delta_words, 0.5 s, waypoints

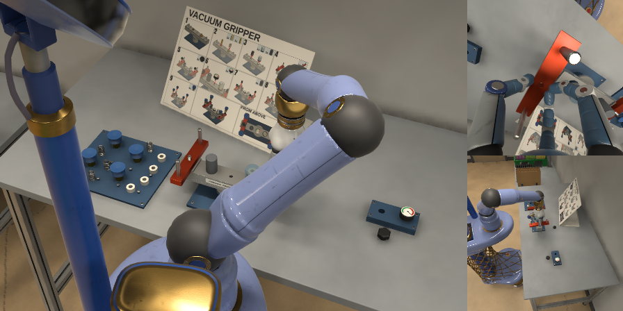R 131 983 1001, 1 100 0, -93 1 36, 21, tips 0 -28 147, 7 12 141, -5 12 141. Base. Camera 1145, 1 68 73, 100 -1 0

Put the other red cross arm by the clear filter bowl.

R left 24 down 10 away 11 cw 1 close 15t500524490i493485493m507482491
